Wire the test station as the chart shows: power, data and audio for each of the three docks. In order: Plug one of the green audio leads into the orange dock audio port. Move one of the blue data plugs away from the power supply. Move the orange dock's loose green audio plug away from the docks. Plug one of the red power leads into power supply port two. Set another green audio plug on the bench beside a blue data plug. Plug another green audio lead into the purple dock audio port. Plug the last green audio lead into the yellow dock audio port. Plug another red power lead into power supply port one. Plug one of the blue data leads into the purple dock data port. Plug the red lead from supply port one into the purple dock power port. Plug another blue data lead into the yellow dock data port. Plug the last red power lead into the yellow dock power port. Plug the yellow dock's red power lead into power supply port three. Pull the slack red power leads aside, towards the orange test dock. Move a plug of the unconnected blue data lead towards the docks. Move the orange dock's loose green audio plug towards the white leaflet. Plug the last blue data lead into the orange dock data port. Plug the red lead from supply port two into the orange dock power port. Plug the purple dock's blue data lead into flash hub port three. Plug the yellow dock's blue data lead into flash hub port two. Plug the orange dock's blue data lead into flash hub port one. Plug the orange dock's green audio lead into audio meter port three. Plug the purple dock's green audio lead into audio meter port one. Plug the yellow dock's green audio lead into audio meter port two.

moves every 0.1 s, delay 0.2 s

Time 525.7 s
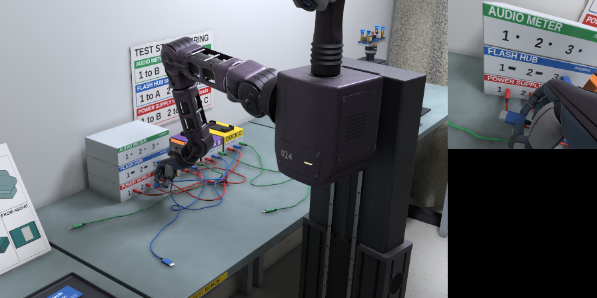C522 R456689638461589477448500586006t515525591i515550592m505538554r492535548l482535544e477586624

hold
hold
hold
hold
hold
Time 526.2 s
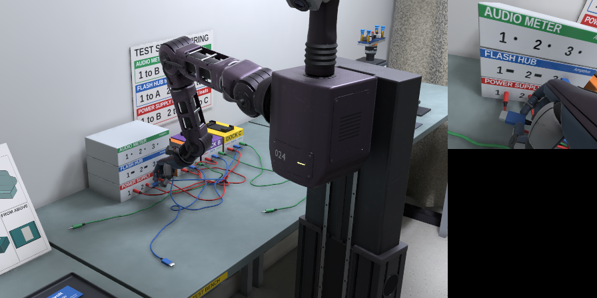C522 R455688639461589477450500586006t514525590i515550592m505537555r492535548l482535544e475586625

R500500499
hold
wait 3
R500499499500502500500
R501498499500504500500
R502497499500507500500
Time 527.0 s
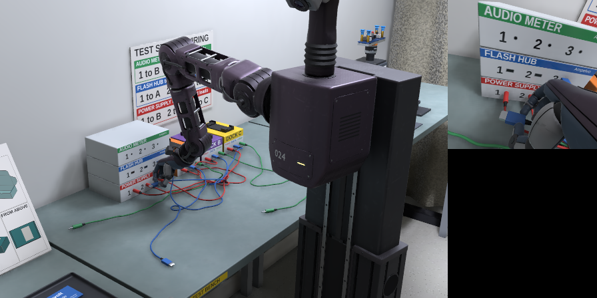C522 R455689639461589477450500586006t514525590i515550592m505537555r492535548l482535544e475586625

R502496500501510500500
R503496500501514500500
R503495500500516500500
R503494501500518500500
R504494501501518500500
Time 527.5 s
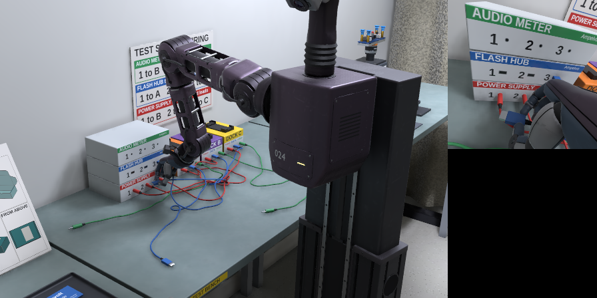C522 R456687640458589484463500593006t514525590i515550592m505537555r492535548l482535544e474585624

R504494500501519500500
R504494500501519500500
R504494500500519500500
R503494501500519500500
R503494501501518500500
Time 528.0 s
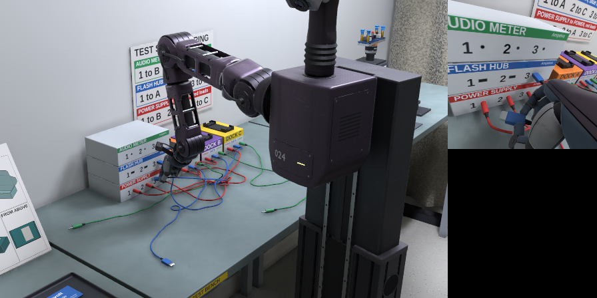C522 R457684641455589499495499600006t514525590i515550592m505537555r492535548l482535544e474582623

R504494501501518499500
R504494500500519499500
R503494500500519500500
R502494501501519500500
R503494501501519500500
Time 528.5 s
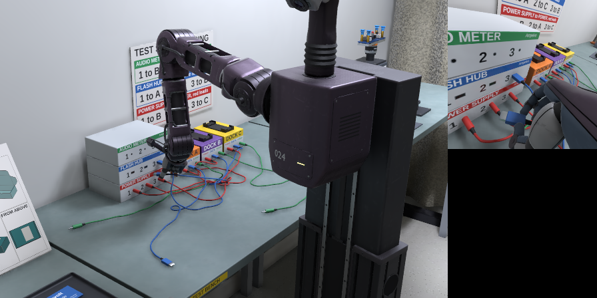C522 R459682643457589514528499596006t514525590i515550592m505537555r492535548l482535544e474579622

R503494501500519500500
R503495501500518500500
R500496502500516499500
R498498504500514499500
R494502506501512500500
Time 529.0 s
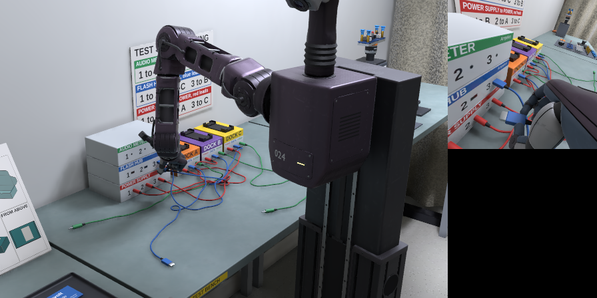C522 R461679644464589527558498581006t514525590i515550592m505537555r492535548l482535544e474577622

R492505508501508500500
R490507509500505500500
R489507509
R492505506
R495503504
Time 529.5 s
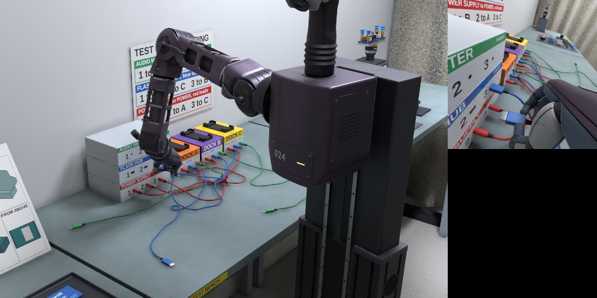C522 R458680648470589534572498569006t514525590i515550592m505537555r492535548l482535544e473580622

R498501501
hold
hold
R498500501
R495501503501500500500
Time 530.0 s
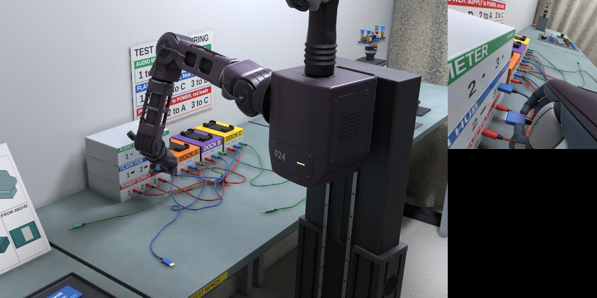C522 R455682650470589534572498569006t514525590i515550592m505537555r492535548l482535544e473582623

R493501505
R492501506502500500500
R492501506
R493500505
R494500504
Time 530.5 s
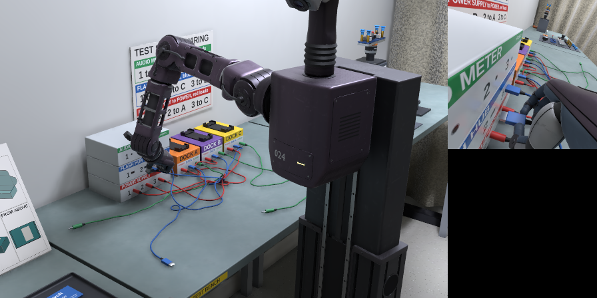C522 R452683653471589535572496569006t514525590i515550592m505537555r492535548l482535544e473584623

R495499503
R497499502t501503499i501495497
R497499501i501494497
Rt502504499m500501499
Rt502505498i501493496m500501498r500501499l500500499
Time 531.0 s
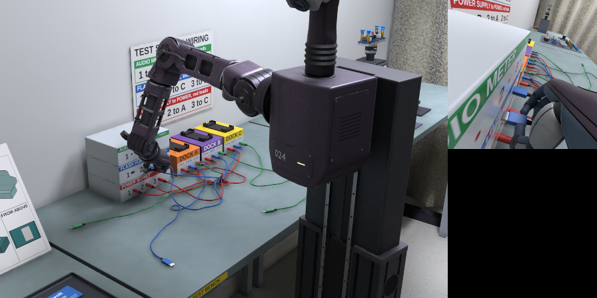C522 R450683655471589535572496569006t513526590i515550592m505537555r492535548l482535544e473586623

Rt502506498i501492496
Rt503507497i502491495
Rt502508497
R498499501500500501500t503514493i503485491
Rt504522488i505479485
R496499501t505523486i505478483
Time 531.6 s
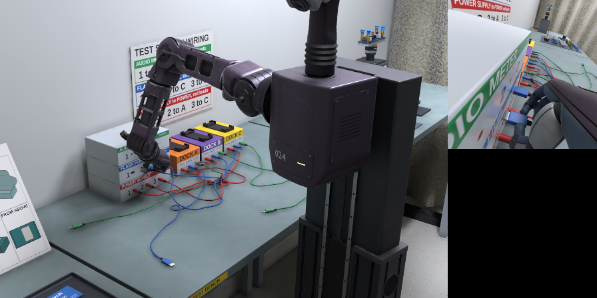C522 R449683655471589535572496569006t513526590i515550592m505538553r492536548l482535543e473586623

R495499502500501501500t505524485
R494499502
R493498503499501501500i506477482
R492498502r500500499
R492498502
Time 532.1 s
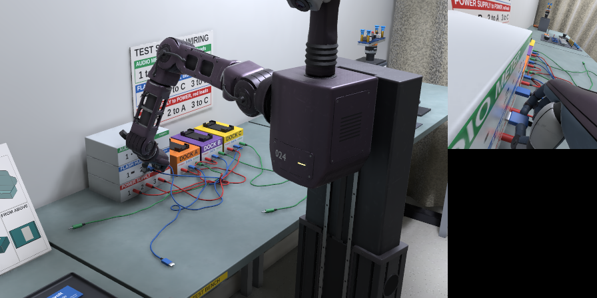C522 R448683655470589535573498569005t512526590i515550592m505538553r492536548l482535543e473586624

R493499502500500501500
hold
hold
R493499502499500502500
R492499502497500504500t508523486i506476480
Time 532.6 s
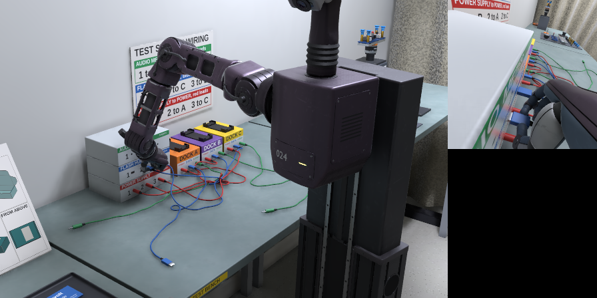C522 R448683656469589534573499568004t511527590i515551593m505538553r492536547l482535543e473586624

R493498501
R494498501500499501500
R494499501503499497500
R494500501505500495500
R494500501505500495500
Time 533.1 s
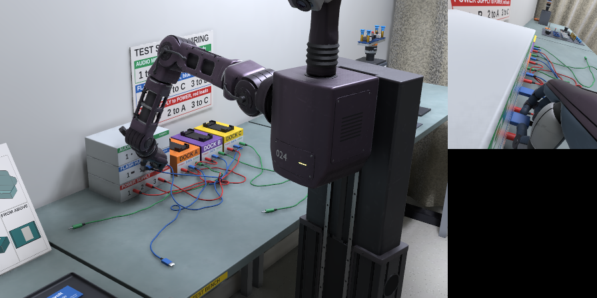C522 R447682656467589532573503568004t511527590i515551593m505538553r492536547l482535543e473585623

R494500502
R494500502500499501500t509522487i506476480
R494499502497500504500
hold
hold
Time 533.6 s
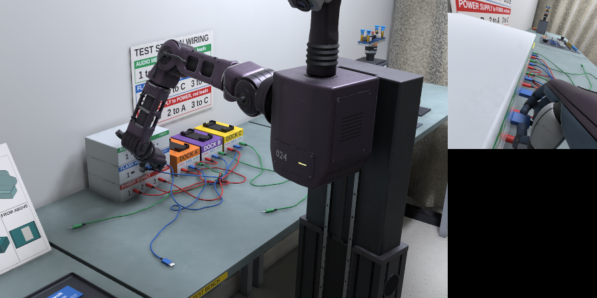C522 R447682656471589536573496568004t511527590i515551593m505538553r492536547l482535543e473588624

hold
R495500501t509519490i505479485m500500499
R497500500t509516492i504482487
R499500499t509514494i504484489
R502500498t508512495i503485491
R504500497t506511496i503487492
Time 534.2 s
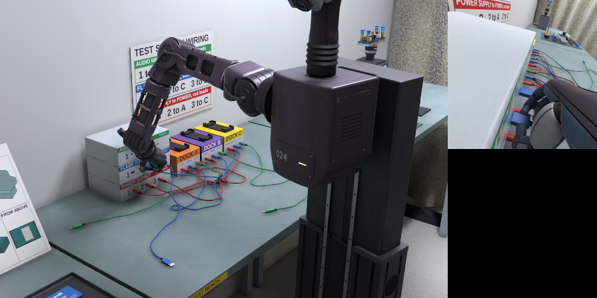C522 R447682656469589534574499568005t512527590i515551593m505538553r492536547l482535543e473586624

R504500497t505511496
R503500498500500500500t503511496i502489493
Rt502510496
Ri502490494
hold
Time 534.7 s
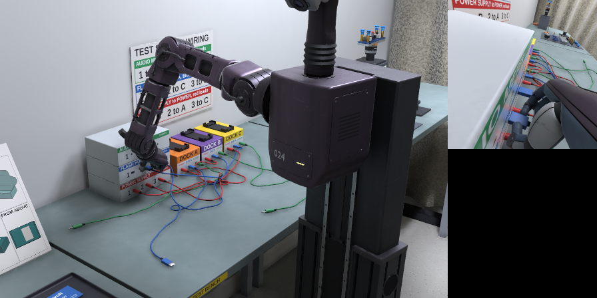C522 R447683656469589534573500568006t517525591i515549592m505538552r492536547l482535543e473585623

Ri502491494
Rt501505498i501495497
R502499499t500499500i500499500
Rt500498500i500502500
Rt500496500i499505500
Rt500496500
Rt500498500i500504500
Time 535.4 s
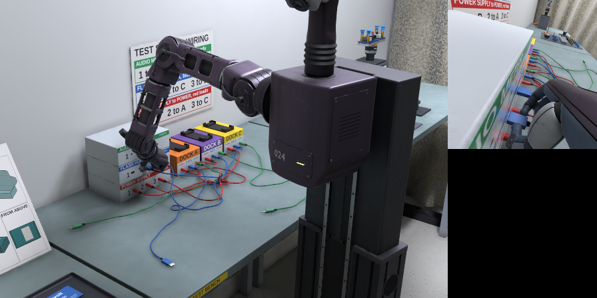C522 R448683656469589534573500568008t517523591i515551592m505538552r492536547l482535543e473585623

Rt499501500i500503500m500499504r500500501l500498502
Rt498502500m500499505r500498505l500498504
Rt498502499m500500505r500499504l500499503
Rm500500505r500498506l500500502
Rm500500505l501500501
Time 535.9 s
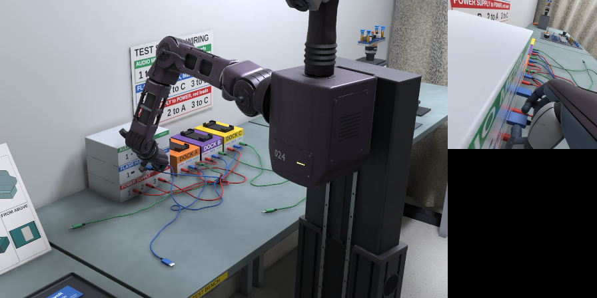C522 R448683656469589534573499568012t516522591i515556592m505537556r492535550l482533546e473585623

Rr500499504l500500501
Rl500500501
Rm500500501l500500501
Rl500500501
Rl500500501
Rl501500502
hold
R501496498
R503493497
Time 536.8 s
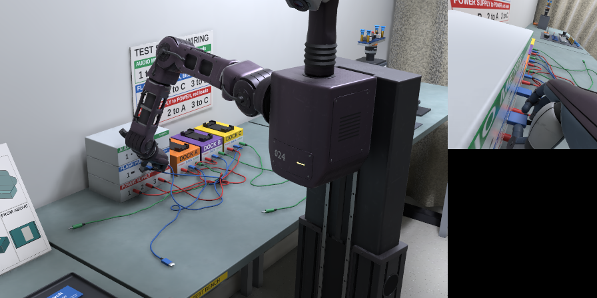C522 R448683656469589534573499568011t515523590i515556592m505537562r492533556l482533549e473585623

R507487494
R510483491
R514480488e504479498
R516480487
R514484489
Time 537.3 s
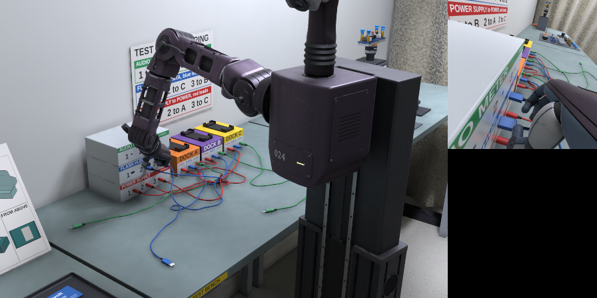C522 R450678654469589534573500568011t515523590i515556592m505537562r492533556l483533550e473580622

R509490492
R504495495
hold
hold
hold
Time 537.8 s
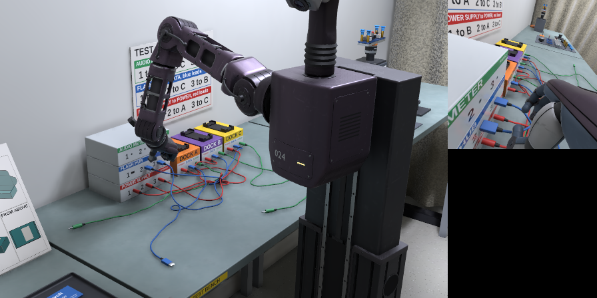C522 R456671649469589534573499568011t515523590i515556592m505537562r492533556l483533550e475572621

B499501503
B496504512
B492509524
B488514537
B484518548
B480521558
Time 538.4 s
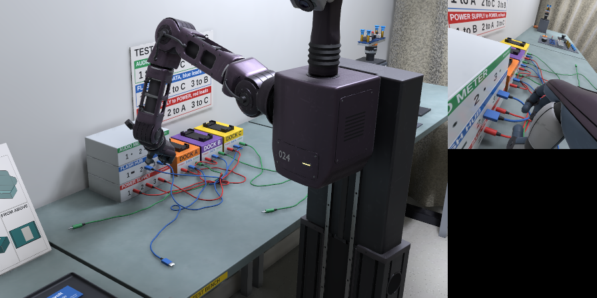C522 R454672643467589533570499572011t515523590i515556592m505537562r492533556l483533550e475572617

B478523566
B476524571
B475526574
B474527576
B475526574
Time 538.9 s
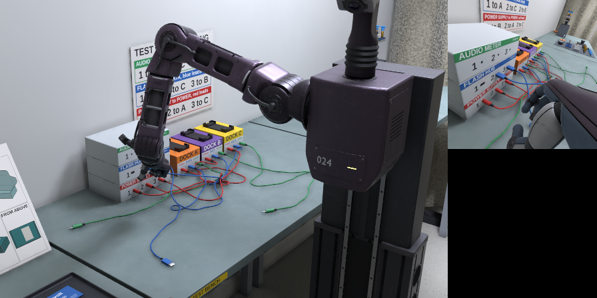C522 R450672613460589524551499586011t515523590i515556592m505537562r492533556l483533550e477572595

B476525570
B478522564
B481520557
B485516546
B489513535
